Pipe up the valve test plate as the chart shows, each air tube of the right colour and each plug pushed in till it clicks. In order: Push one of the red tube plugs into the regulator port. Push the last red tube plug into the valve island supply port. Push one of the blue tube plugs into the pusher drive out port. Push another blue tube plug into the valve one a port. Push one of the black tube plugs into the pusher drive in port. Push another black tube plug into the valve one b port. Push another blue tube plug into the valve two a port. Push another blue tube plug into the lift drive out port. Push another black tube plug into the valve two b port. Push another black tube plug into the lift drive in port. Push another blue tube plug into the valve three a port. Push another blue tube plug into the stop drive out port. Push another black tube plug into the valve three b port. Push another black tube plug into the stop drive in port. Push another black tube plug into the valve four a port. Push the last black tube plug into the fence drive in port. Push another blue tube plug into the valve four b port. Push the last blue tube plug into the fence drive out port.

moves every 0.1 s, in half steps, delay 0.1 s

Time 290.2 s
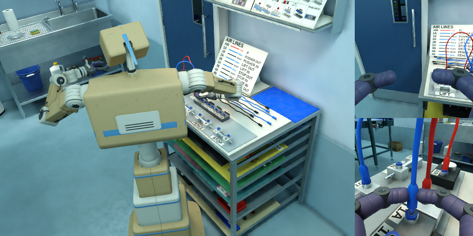C535 R501768687412513545546501589006t500487629i500509630e549718607 L374693675571509570570500429040t500529630i500472630e306719585

R502510498
R502512498
R502514498
R500520498
R500522498
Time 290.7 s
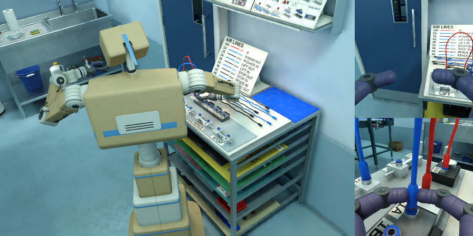C535 R501769687412512545546500589006t500487629i500509630e547719608 L373693675571509570570500429040t500529630i500472630e306719585

Rt500513492i500481488
hold
R501502496
R501500496
hold
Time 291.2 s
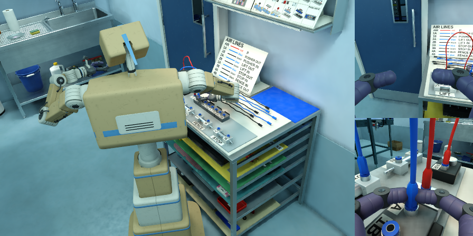C535 R501771687412513545546501589005t500487630i500508629e546721608 L374694675571509570570500429040t500529630i500472630e306719585

hold
hold
hold
R499498496t500513492i500484491
R499496496t500510494i500488494
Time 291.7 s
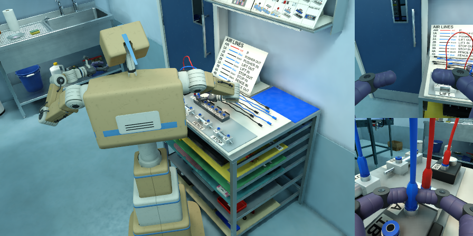C535 R501771687412513545546501589006t500487630i500509629e546720608 L374694675571509570570500429040t500529630i500472630e306719585

R499494496t500508495i500491496
R499492496t500506496i500493497
Rt500505497i500494498
Ri500495498
Rt500504498i500495499
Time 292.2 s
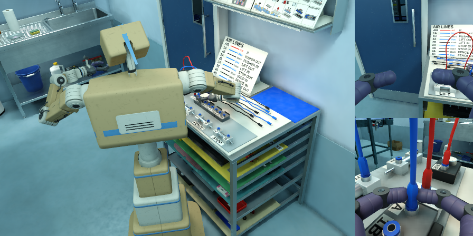C535 R502771687412513546546501589007t500486630i500510630e547720607 L374694676571509570570500429040t500529630i500472630e306719585

Ri500496499
R499496496
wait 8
Rt500502499i500498499
Rt500499500i500500501
Rt500497500i500502500
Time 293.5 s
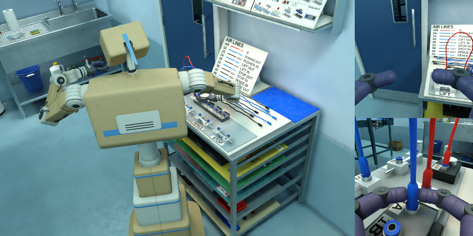C535 R502771687412513545546501589009t500485631i500511631e547720607 L374694676571509570570500429040t500529630i500472630e306719585

Rt500496500i500504500
Rt500492500i500510499
Rt500496500
Ri500506500
Ri500502500
hold
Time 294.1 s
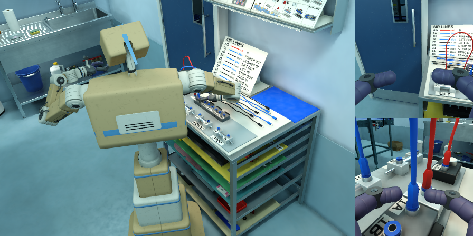C535 R502771687412513545546501589025t500479631i500520630e547720607 L374694675571509570570500429040t500529630i500472630e306719585

hold
R503494495
R507488494
R516476488
R527462484t500499499i500501500
R534440480t500492499i500508500
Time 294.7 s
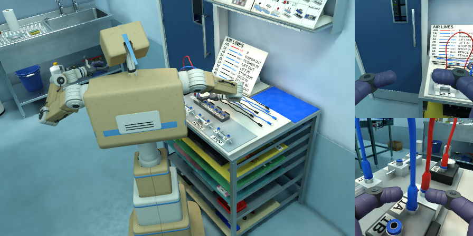C535 R504767685412513546546501589025t500479631i500520630e550718606 L374694676571509570570500429040t500529630i500472630e306719585

R535412482t500492500
R524394488t500494500
R509384494
R501378496
R500378498
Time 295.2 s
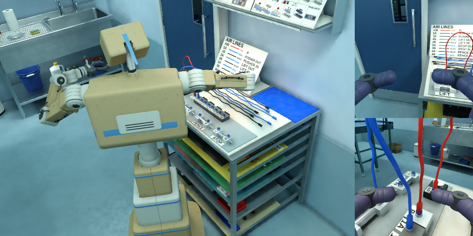C535 R510742683412513546546501589040t500471630i500528630e564702597 L374694675571509570570500429040t500529630i500472630e306719585

R498378498
R495378497
R497380497500500502500
R497380497502502502500
R481394496502504502500
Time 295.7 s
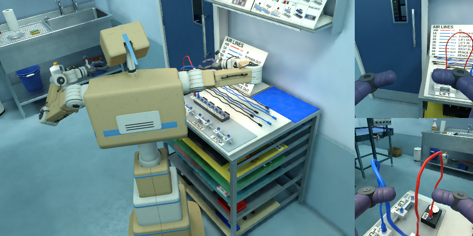C535 R510714683412513546547501588041t500471630i500528630e570688590 L374694676571509570570500429040t500529630i500472630e306719585

R454418496502506502500
R421448497503508503500
R396472495503508503500e496502519
R383488491503508503500
R383490491503508503500
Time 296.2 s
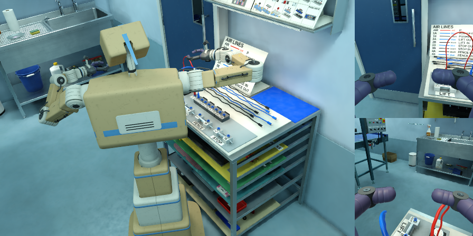C535 R492695683415510552552500585041t500471630i500528630e570684590 L374694676571509570570500429040t500529630i500472630e306719585

R397494490501508504500
R420492491500508502500
R451494492502506502500
R478496495
R497498497
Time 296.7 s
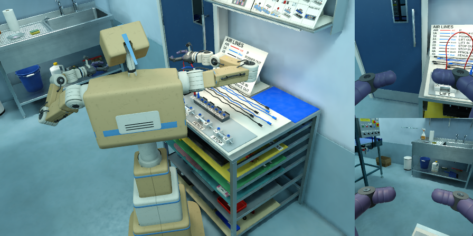C535 R471694682419508557558500582041t500471630i500528630e567688598 L374694676571509570570500429040t500529630i500472630e306719585

hold
hold
hold
hold
B500501496
B500502491
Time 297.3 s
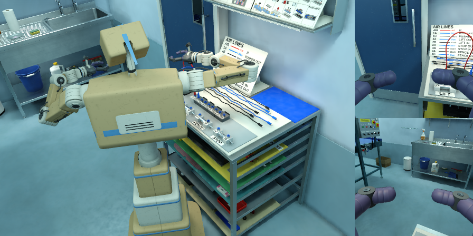C535 R471694682419508557558500582041t500471630i500528630e567689599 L374694676571509570570500429040t500529630i500472630e306719585

B500504484
B501505478
B501506472
B501507466
B501509459
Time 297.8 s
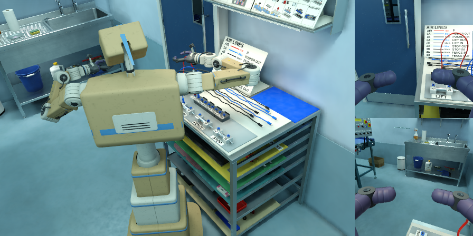C535 R478694678423508564564500577041t500471630i500528630e567689590 L381694680576509564564500423040t500529630i500472630e306719594

B501511455
B502512449
B502513444
B502514438
B502515434
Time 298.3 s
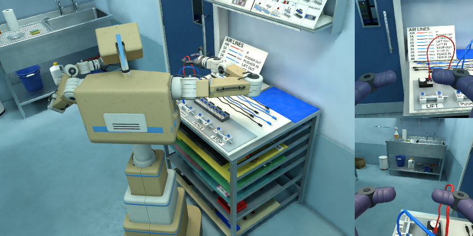C535 R493694668437508577577500564041t500471630i500528630e564689566 L398694688587509549549500413040t500529630i500472630e308719616

B503515431
B503516427
B503517425
B503518422
B503518419
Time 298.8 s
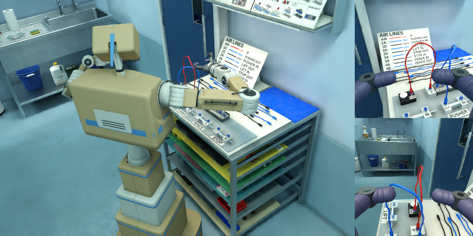C535 R512694649460508591591500541041t500471630i500528630e553689532 L425694693597509523524500403040t500529630i500472630e319719647

B503518417
B503519415
B503520414
B503520415
B504519414
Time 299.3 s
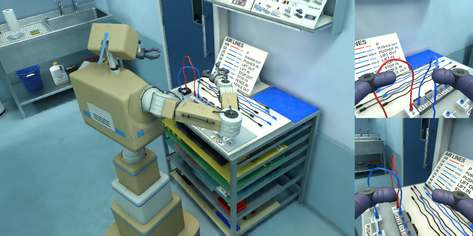C535 R525694621490507599600500510041t500471630i500528630e528689497 L457694690599509492492500400040t500529630i500472630e341719679

B504519416
B503519416
B503519417
B503518420
B503518421
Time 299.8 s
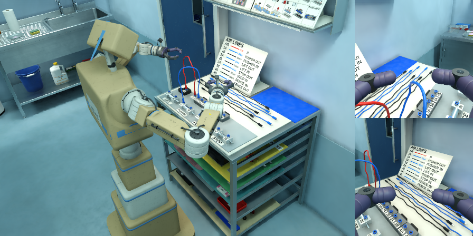C535 R530694590521507597598500479041t500471630i500528630e494689472 L486694677592509462461500408040t500529630i500472630e374719703

B503517423
B503516426
B502515432
B502515434
B502514439
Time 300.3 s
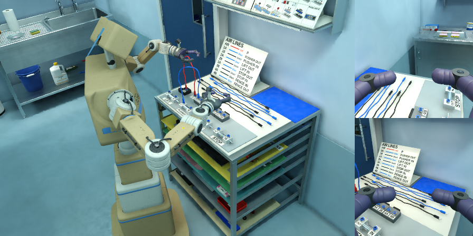C535 R526694563547508588588500452041t500471630i500528630e458689459 L508694659578509438437500422040t500529630i500472630e407719715

B502513445
B502512449
B502510455
B501509459
B501508465
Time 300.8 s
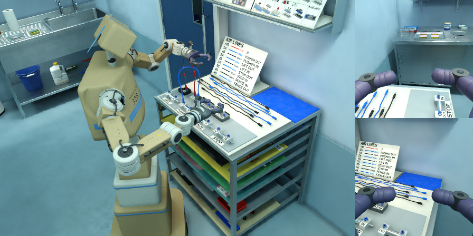C535 R519694547562508578578500438041t500471630i500528630e431689456 L519694644565509425425500434040t500529630i500472630e433719717

B501507472
B501505478
B500503483
B500502490
hold
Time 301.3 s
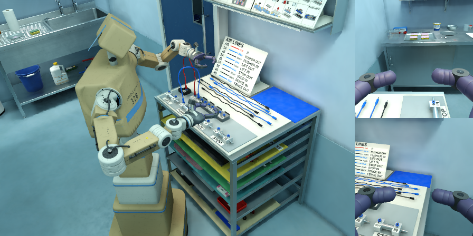C535 R514694538570508571571500430041t500471630i500528630e417689457 L524694635557509418418500443040t500529630i500472630e445719717

hold
L498498502502500502500
L496498511510504506500
L494502526519508512500
L491512561531514520500
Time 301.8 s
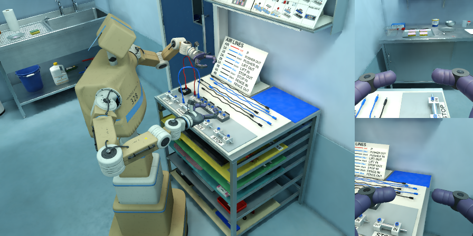C535 R514694538570508571571500430041t500471630i500528630e416689457 L524694636555515418417501444040t500529630i500472630e447717718

L490520594540518524500
L487522616540518522500e498384548
L486522622537514520500e490388539
L489522617533510517500e495404522
L491522605530508514500e508422506
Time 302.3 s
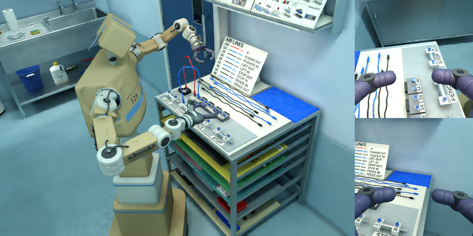C535 R514694538570508571571500430041t500471630i500528630e416688457 L521701660539547421410501456040t500529630i500472630e447691729

L490520594527506512500e506426501
L489518580525502511500e500430498
L488516576523500509500e497432497
L488516574523500509500e500432492
L489518580527500510500e507432484
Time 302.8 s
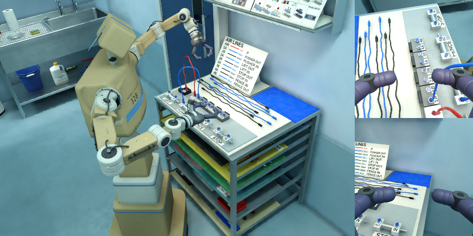C535 R514694538570508571571500430041t500471630i500528630e416689457 L519708686530567432408500460040t500529630i500472630e446672731

L488520583529498512500e515434476
L488524593532496515500e525436466
L490528609539492518500e542434450
L490530611548492520500e550446442
L492532592552492523500
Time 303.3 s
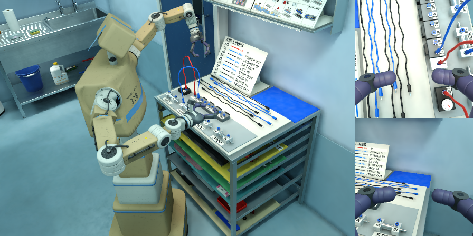C535 R514694538570508571571500430041t500471630i500528630e416689457 L515716715521587456410499456040t500529630i500472630e450655724

L494554557551494526500
L497586523548496524500
L500608502539498518500
L502620498527500512500
L502628498516500507500
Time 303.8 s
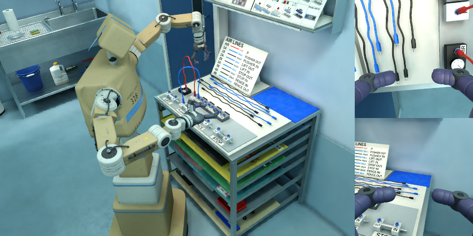C535 R514694538570508571571500430041t500471630i500528630e416689457 L514738727504600494412500452040t500529630i500472630e460656717

L501626496509500502500
L499618494504502501500e520578498
L497602495e517574494
L495584497e513564493
L497560497e506548490
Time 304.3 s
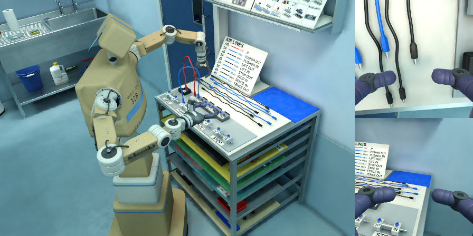C535 R514694538570508571571500430041t500471630i500528630e416688457 L514766728500600500412500452040t500529630i500472630e465674716

L497534497
hold
L497500497
hold
hold
hold
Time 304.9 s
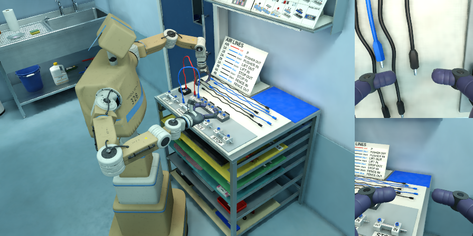C535 R514694538570508571571500430041t500471630i500528630e416689457 L514776727501600500412500452040t500529630i500472630e466681715

hold
L497496497
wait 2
L498500498500498500500t500498500i500501500
L495516497500494500500t500493500i500510500
L495534495500490500500t500494500i500505500
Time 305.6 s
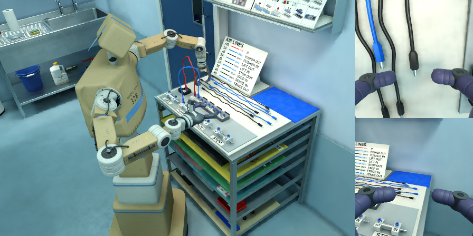C535 R514694538570508571571500430041t500471630i500528630e416689457 L514776727501600500413500451039t500527630i500472630e466681715

L497538495i500505500
L499532496i500504500
L500522498t500499500
L496514499t500498500
L493506497t500501500
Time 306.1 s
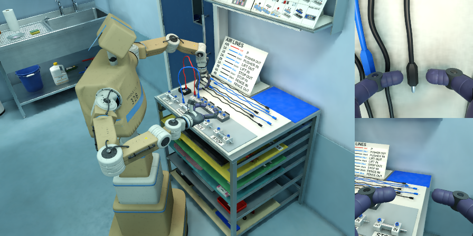C535 R514694538570508571571500430041t500471630i500528630e416689457 L514785726500600500415500448025t500522630i500481631e468687712

L490498494t500498498i500505498
L488494494t500498500i500501500
L489496496t500497499i500504499
L494498499t500499501i500498501
L500500500
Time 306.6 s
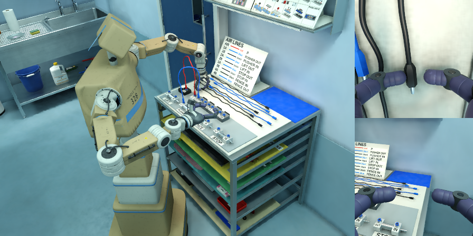C535 R514694538570508571571500430041t500471630i500528630e416689457 L513786725501600500415500448019t500519630i500484630e466687715

L500502500
L498502498
L498500498
L498498498
hold
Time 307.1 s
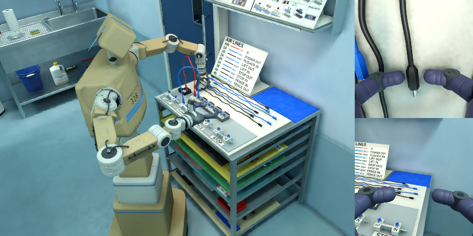C535 R514694538570508571571500430041t500471630i500528630e416689457 L513787725501600500415500448021t500519630i500482631e467688714

Lt500495500i500505500
hold
Lt500495500i500505500
Lt500497500i500505500
Lt500497500i500505500
Lt500500499i500503499
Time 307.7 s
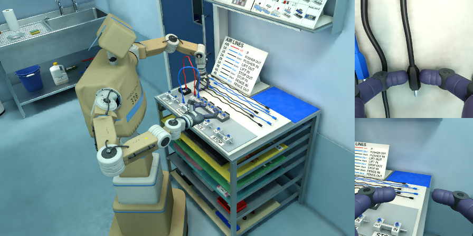C535 R514694538570508571571500430041t500471630i500528630e416689457 L513787725501600500415500448011t500514630i500486631e467688714

Lt500496497i500509495
Lt500492494i500515491
Lt500494496i500511494
Lt500497499i500505498
Li500506498
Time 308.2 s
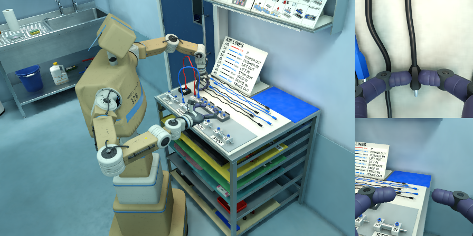C535 R514694538570508571571500430041t500471630i500528630e416689457 L513787725501600500415500448006t500513629i500490629e467688714

Lt500496498i500507497
Lt500498499i500504499
hold
hold
L498490498t500497499
L498476500
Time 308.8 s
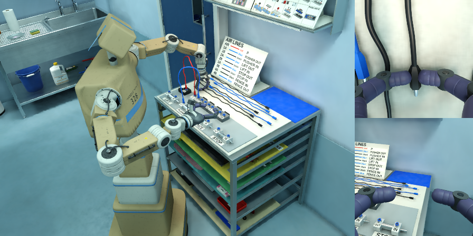C535 R514694538570508571571500430041t500471630i500528630e416689457 L513786725500600500415500448007t500513629i500490630e467688713

L500456498i500505498
L499436494t500496498i500506497
L503408487i500507496
L506388482
L511382477500498500500t500494497i500509495e505436493
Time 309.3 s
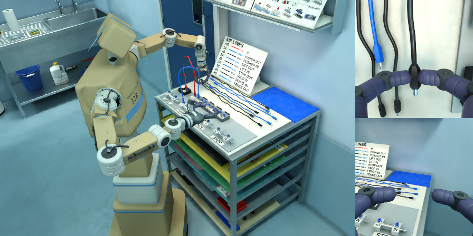C535 R514694538570508571571500430041t500471630i500528630e416689457 L515770724501600500415501448006t500513629i500490630e465680717

L514380472498498498500e508428482
L517378465496500499500i500510494e512424471
L518382461491500496500t500493496i500511494e509430469
L521390456484498491500t500492496i500512493e499440478
L522396452474496485500e491450488
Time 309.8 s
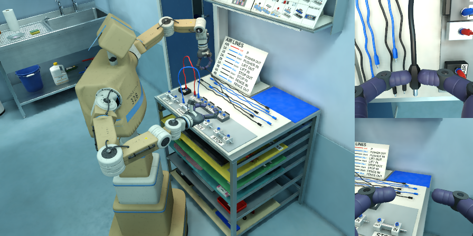C535 R514694538570508571571500430041t500471630i500528630e416688457 L520739715505600495415501447006t500512630i500490630e464661714

L523396448469498482500t500491495i500514492e483458496
L525402445467500479500e482468502
L524412441462504478500t500491494i500515490
L521428438457510475500
L511456440455516475500t500490493i500517489
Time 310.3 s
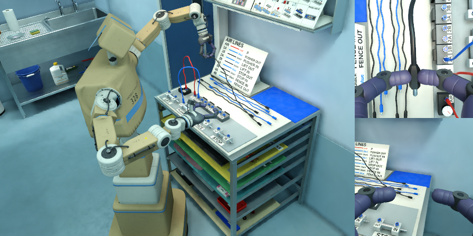C535 R514694538570507571571500430041t500471630i500528630e416688457 L528713699523591465415501447006t500512630i500489631e459651715

L501480440456518477500
L496496435454518478500t500489493i500518488
L494502430454514478500
L493504424454504476500t500488492i500519487
L492504420454492476500
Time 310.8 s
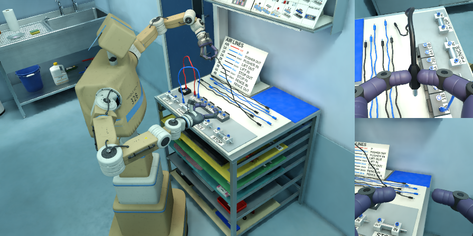C535 R514694538570508571571500430041t500471630i500528630e416688457 L529708680531564430408501460006t500512630i500490631e451663726

L489502423456480477500
L489500431460470478500
L489498451469470482500
L491498469478474486500
L495498487488484492500
